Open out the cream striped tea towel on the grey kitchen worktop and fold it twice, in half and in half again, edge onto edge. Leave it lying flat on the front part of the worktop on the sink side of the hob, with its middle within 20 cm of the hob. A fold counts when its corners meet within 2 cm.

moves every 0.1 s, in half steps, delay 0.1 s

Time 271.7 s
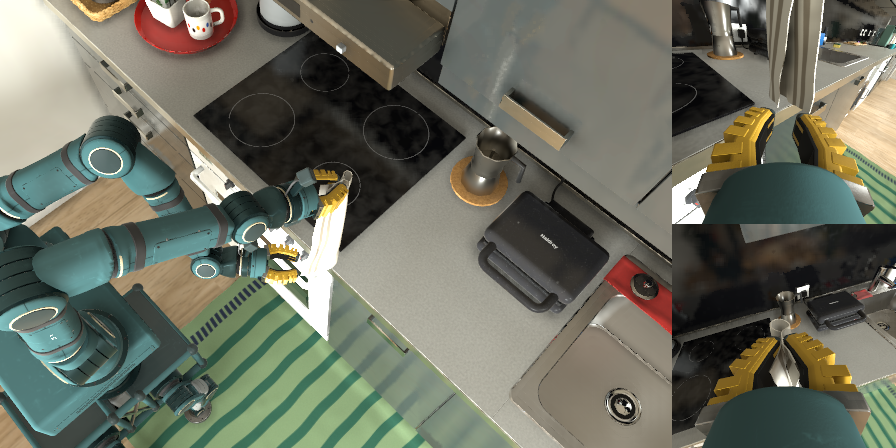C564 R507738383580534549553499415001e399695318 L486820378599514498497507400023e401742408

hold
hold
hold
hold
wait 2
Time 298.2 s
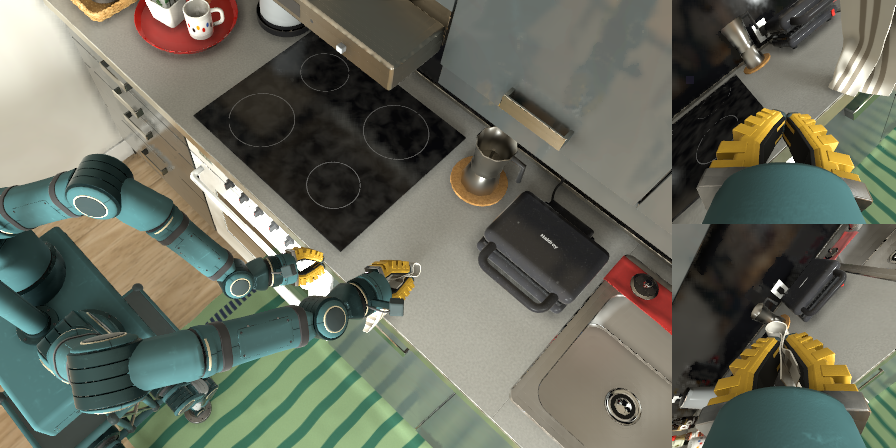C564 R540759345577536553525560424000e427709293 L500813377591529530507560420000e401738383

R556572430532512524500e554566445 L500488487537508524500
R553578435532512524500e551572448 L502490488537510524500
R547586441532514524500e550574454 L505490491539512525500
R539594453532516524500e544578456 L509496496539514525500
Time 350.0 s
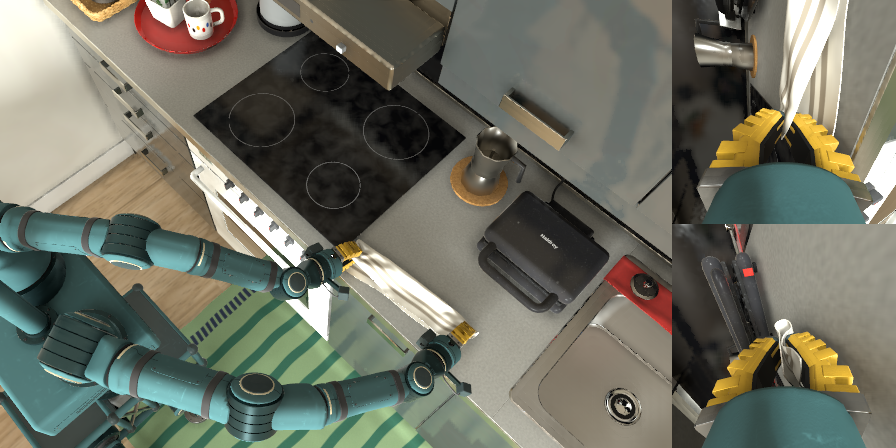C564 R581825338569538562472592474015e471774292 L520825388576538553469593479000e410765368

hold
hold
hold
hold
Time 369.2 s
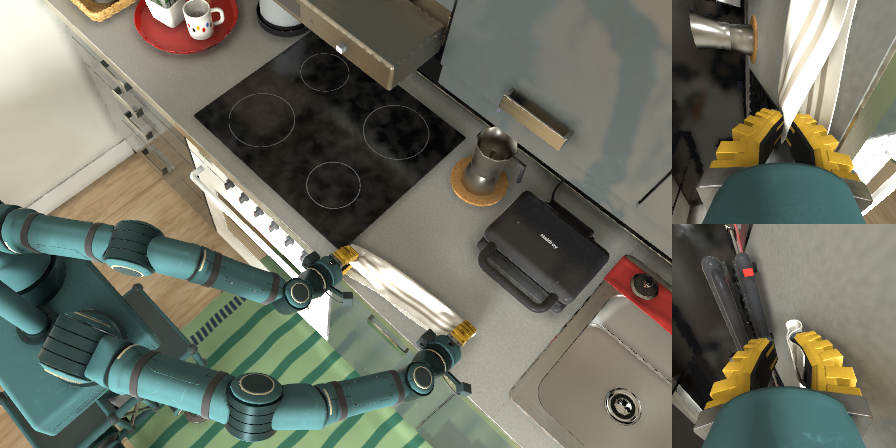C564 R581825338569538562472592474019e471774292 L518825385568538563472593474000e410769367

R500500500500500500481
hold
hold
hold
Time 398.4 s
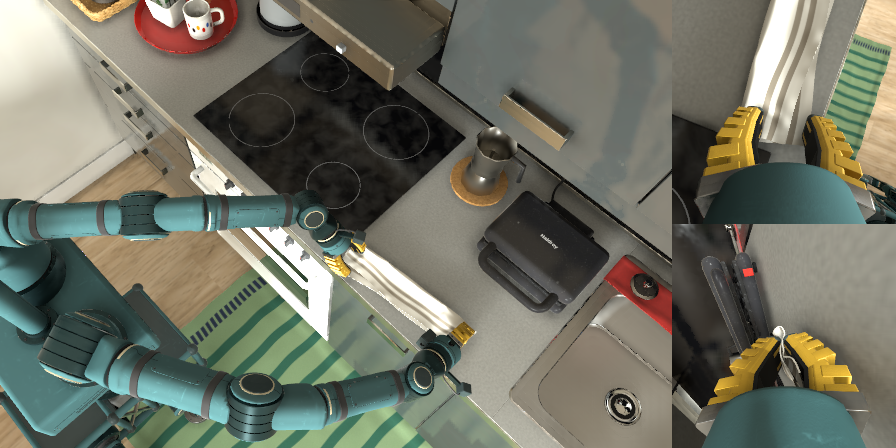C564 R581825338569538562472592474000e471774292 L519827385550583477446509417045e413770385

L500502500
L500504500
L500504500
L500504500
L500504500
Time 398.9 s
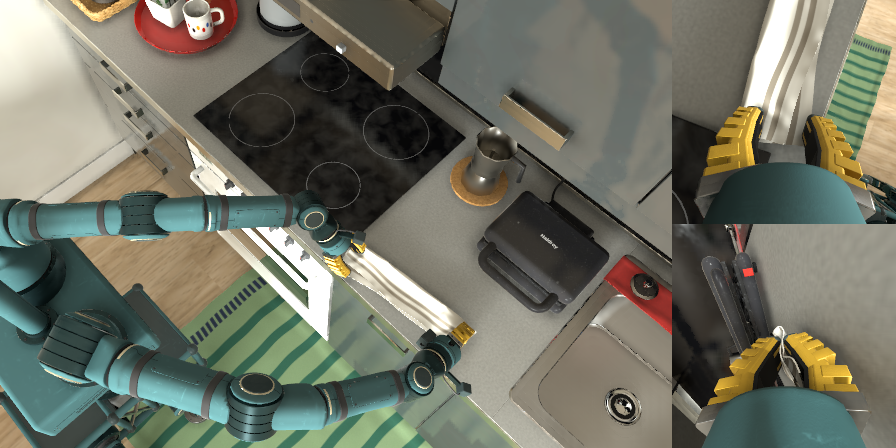C564 R581825338569538562472592474000e471774292 L519827385550583477446509417045e413770385

L500504500
L500504500
L500504500
L500504500
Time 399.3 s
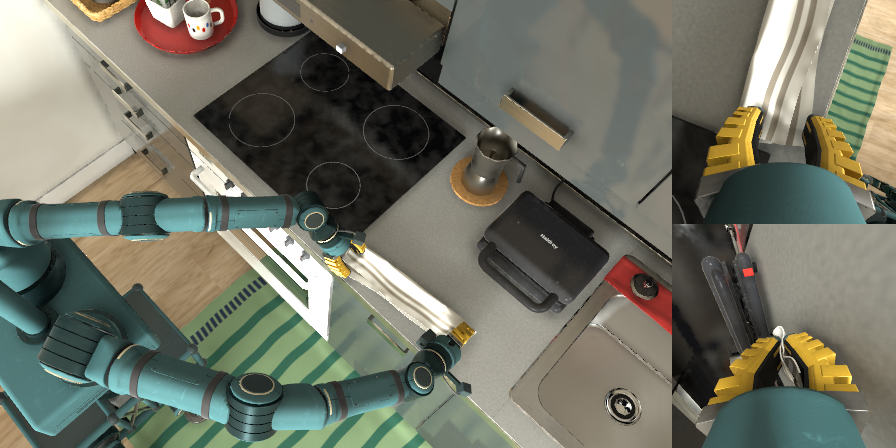C564 R581825338569538562472592474000e471774292 L519828385550583477446509417045e413771385

L500500500
hold
hold
hold
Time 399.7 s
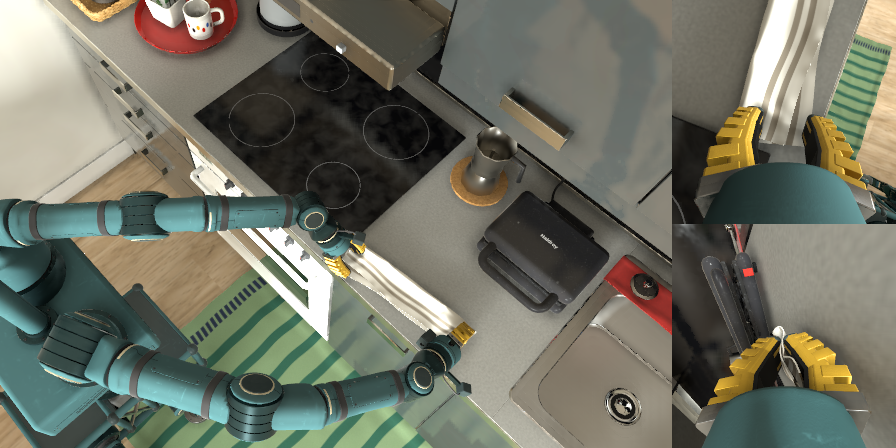C564 R581825338569538562472592474000e471774292 L519828385550583477446509417045e413771385

hold
hold
hold
hold
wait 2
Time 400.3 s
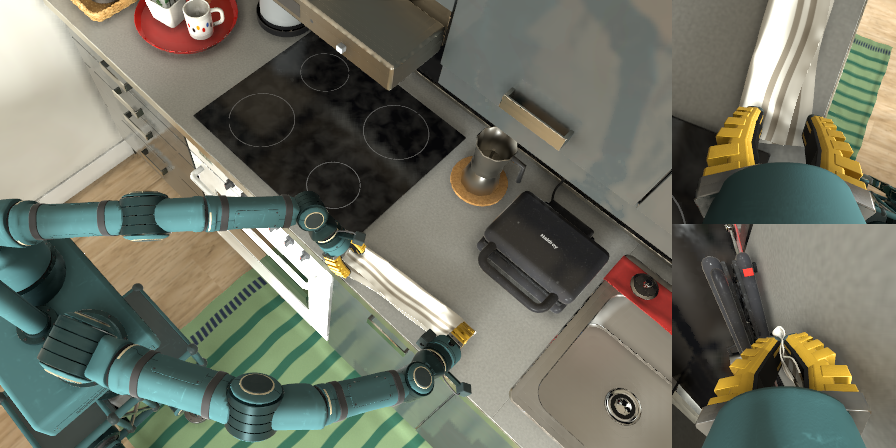C564 R581825338569538562472592474000e471774292 L519828385550583477446509417045e413771385

hold
hold
hold
hold
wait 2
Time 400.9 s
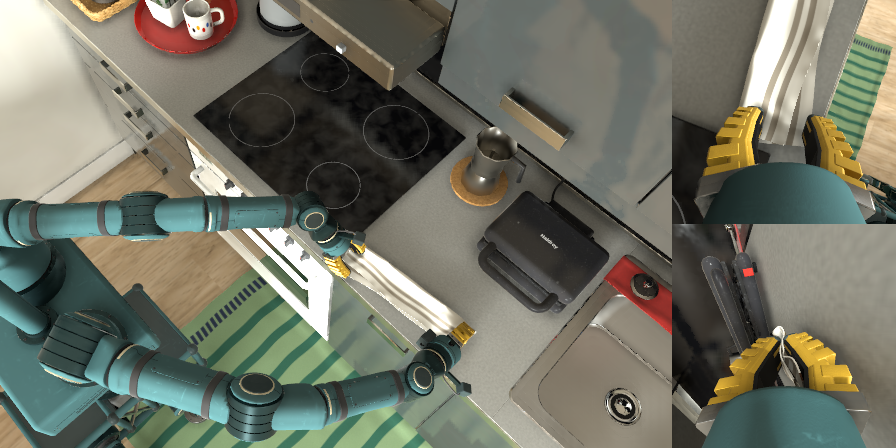C564 R581825338569538562472592474000e471774292 L519828385550583477446509417045e413771385

hold
hold
hold
hold
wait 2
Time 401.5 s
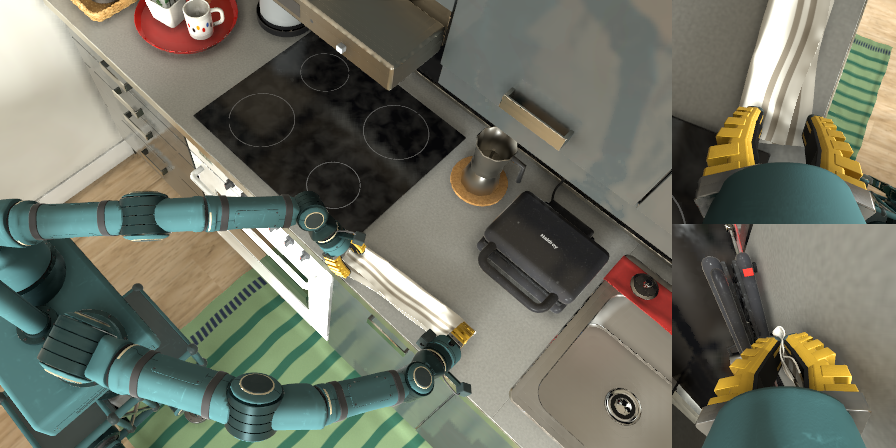C564 R581825338569538562472592474000e471774292 L519828385550583477446509417045e413771385

hold
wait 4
L500500500500500500493
L500500500503500499490
hold
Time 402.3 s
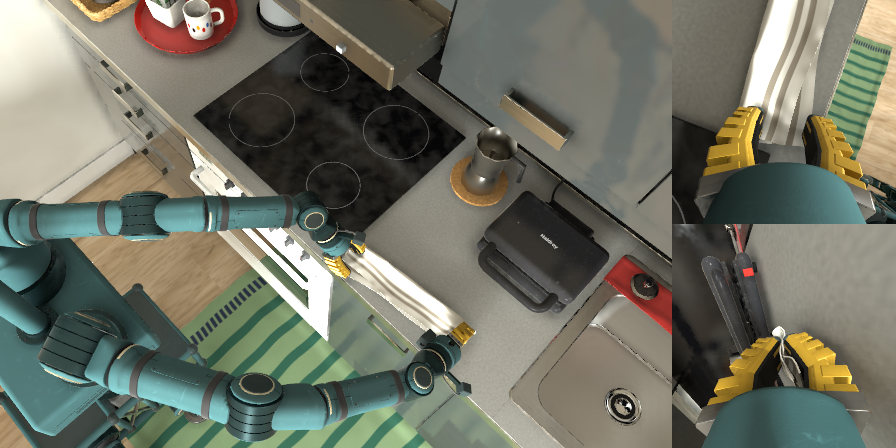C564 R581825338569538562472592474000e471774292 L519828385550583477446509417045e413771385

L500500500503500499490
L499500502
L497500501500500500490
L498500499500500500490
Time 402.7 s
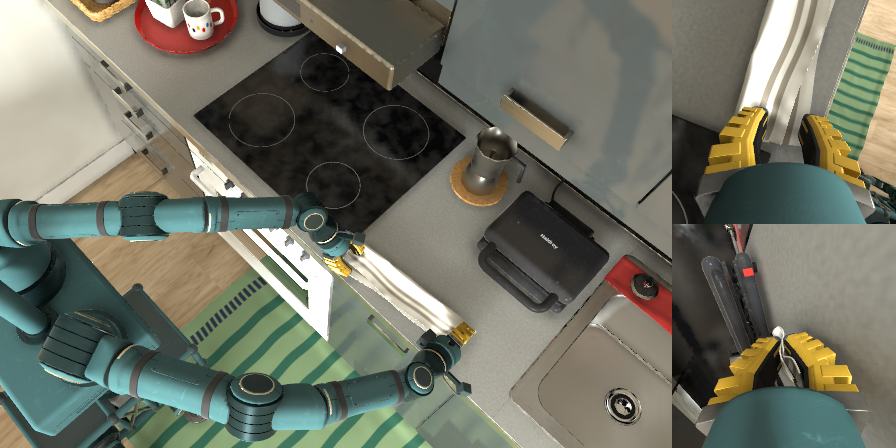C564 R581825338569538562472592474000e471774292 L519828385550584478446511417036e413770384

hold
hold
hold
L500500500501500498497
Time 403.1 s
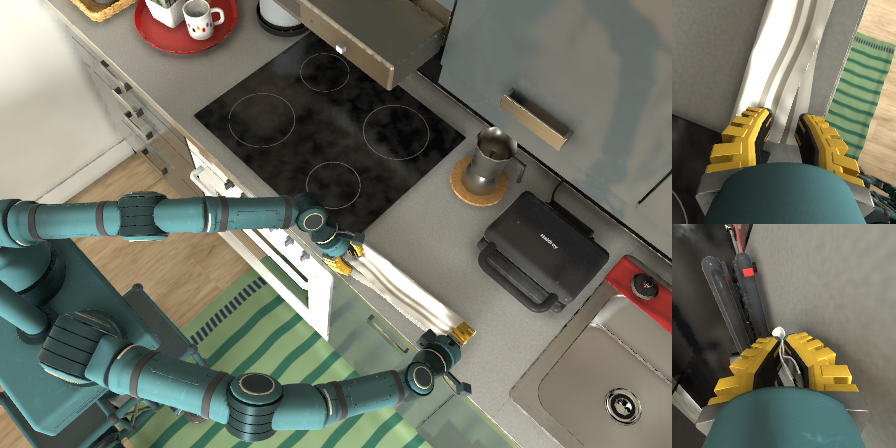C564 R581825338569538562472592474000e471774292 L519828385550584478446511417028e413769384

hold
L500500500500500500500
hold
hold
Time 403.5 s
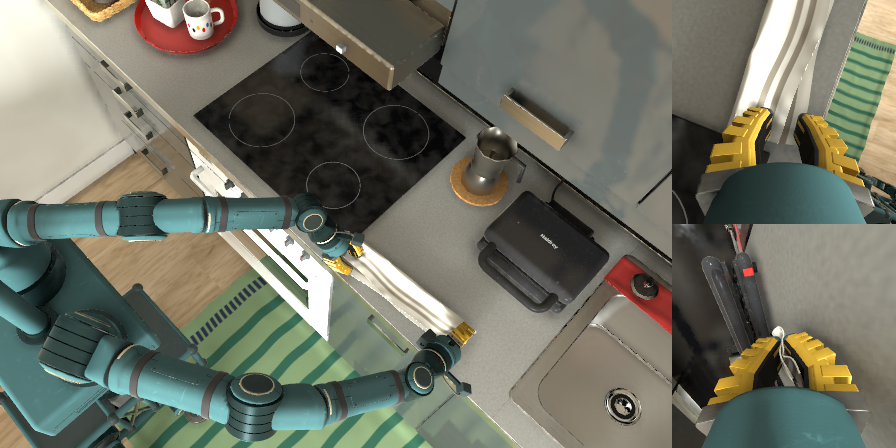C564 R581825338569538562472592474000e471774292 L519828385551583478446512417027e413769384

hold
hold
hold
hold
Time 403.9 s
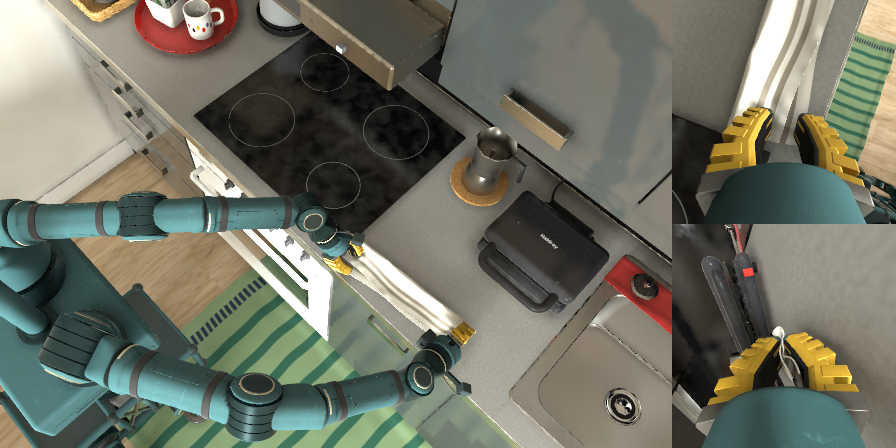C564 R581825338569538562472592474000e471774292 L519828385551584478446511417027e413769384

hold
hold
hold
hold
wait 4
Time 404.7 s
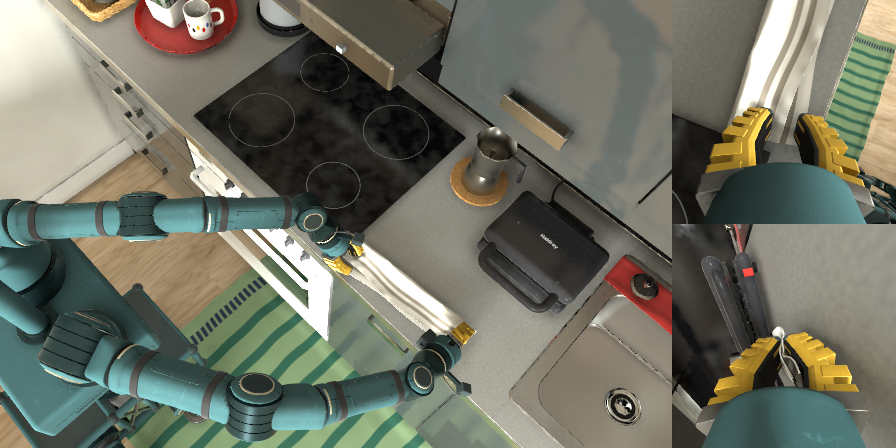C564 R581825338569538562472592474000e471774292 L519828385551583478446511417027e413769384

hold
hold
hold
hold
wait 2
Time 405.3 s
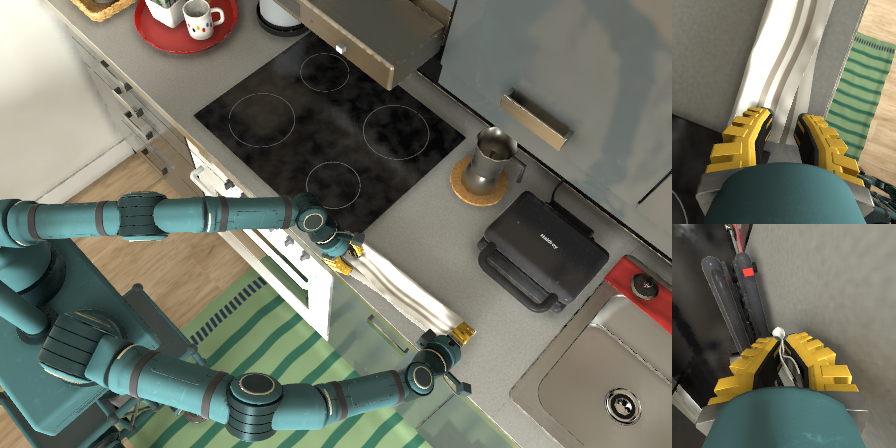C564 R581825338569538562472592474000e471774292 L519828385551583478446511417027e413769384

hold
hold
hold
hold
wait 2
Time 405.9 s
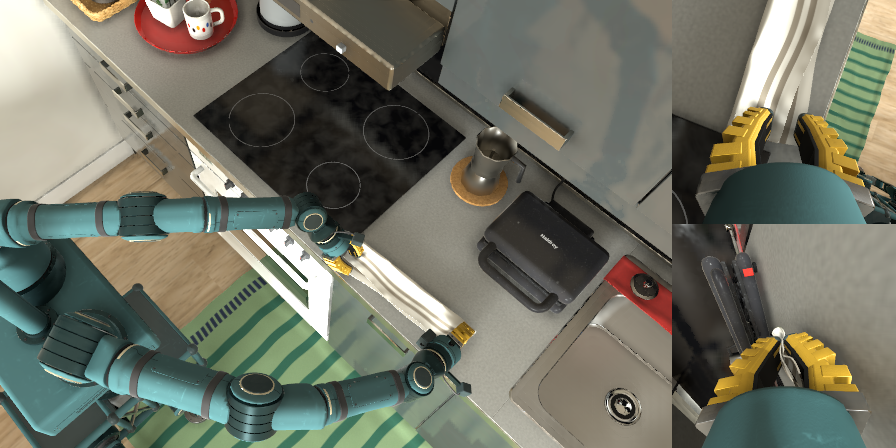C564 R581825338569538562472592474000e471774292 L519828385551583478446511417027e413769384

hold
hold
hold
hold
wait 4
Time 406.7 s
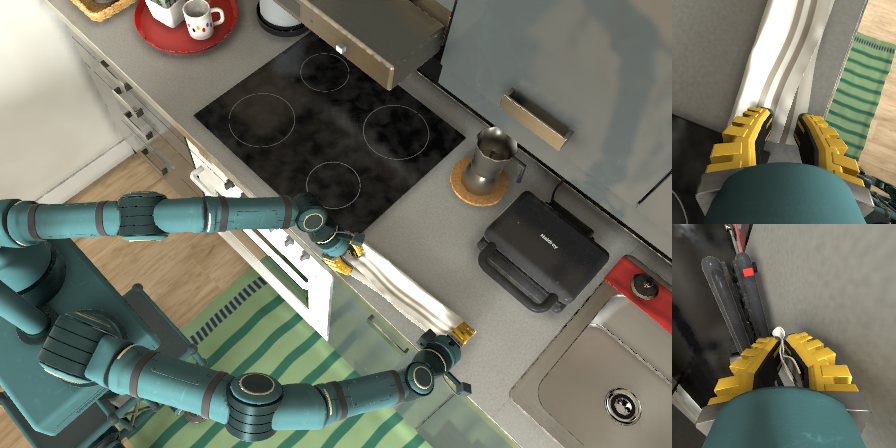C564 R581825338569538562472592474000e471774292 L519828385551583478446511417027e413769384

hold
hold
hold
hold
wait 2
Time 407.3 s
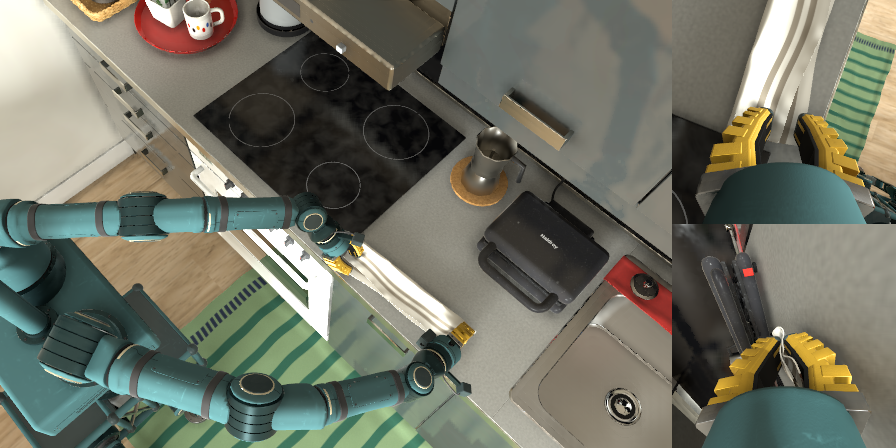C564 R581825338569538562472592474000e471774292 L519828385551583478446511417027e413769384

hold
hold
hold
hold
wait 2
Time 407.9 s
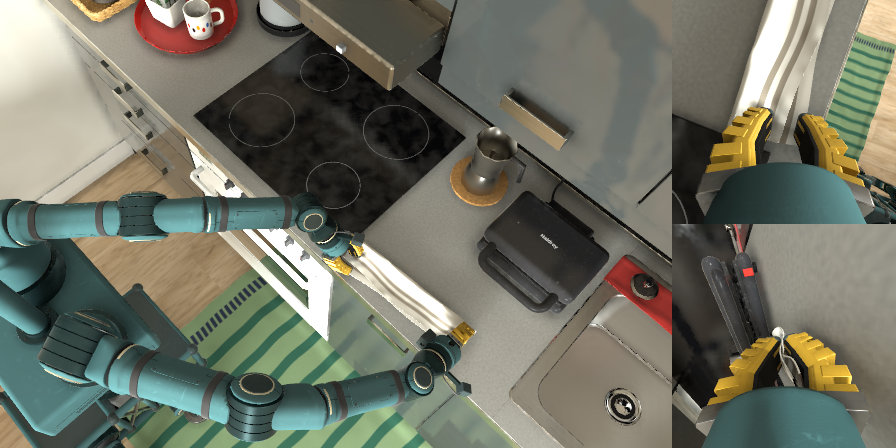C564 R581825338569538562472592474000e471774292 L519828385551583478446511417027e413769384

hold
hold
hold
hold
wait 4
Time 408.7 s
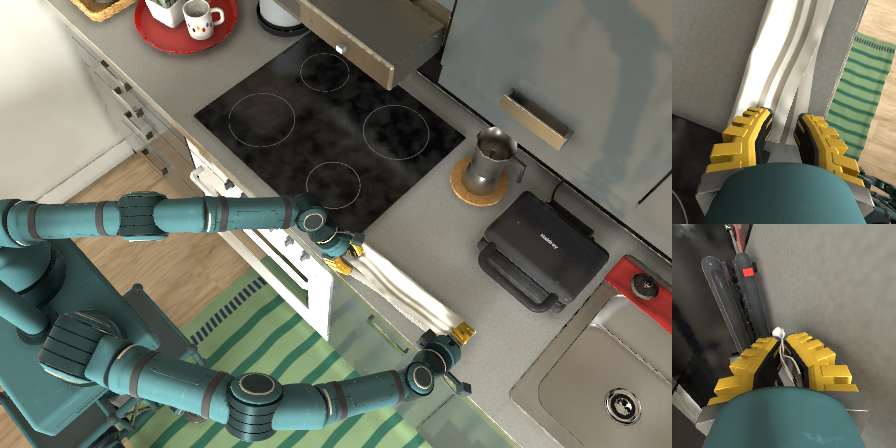C564 R581825338569538562472592474000e471774292 L519828385551583478446511417027e413769384

hold
hold
hold
hold
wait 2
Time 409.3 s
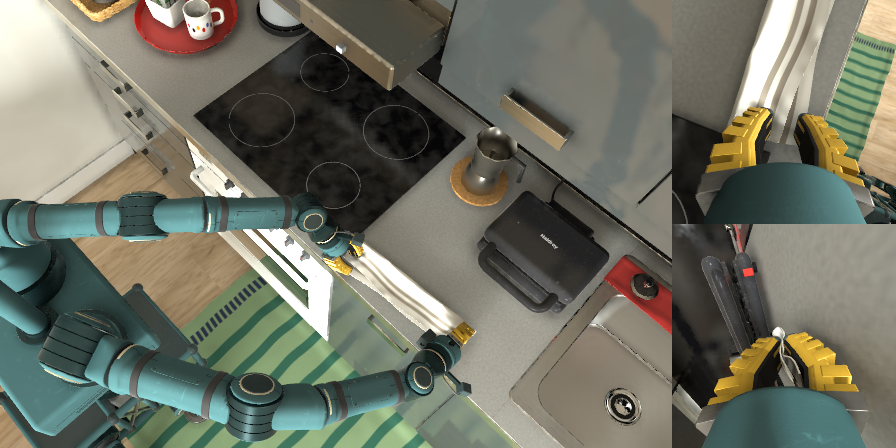C564 R581825338569538562472592474000e471774292 L519828385551583478446511417027e413769384

hold
hold
hold
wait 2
R501500498
